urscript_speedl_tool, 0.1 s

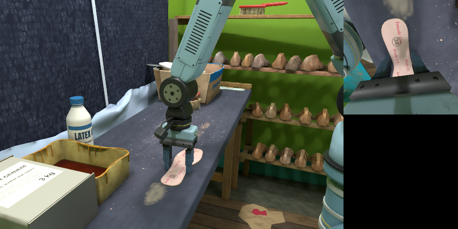R 19 390 715, 0 100 0, -93 0 35, 53. Camera 403, 0 31 95, 100 0 0

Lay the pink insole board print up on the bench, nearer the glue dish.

speedl(in_tool([-0.041, 0.005, -0.065, 0.00, 0.00, 0.00]), a=5)
rq_move(139)
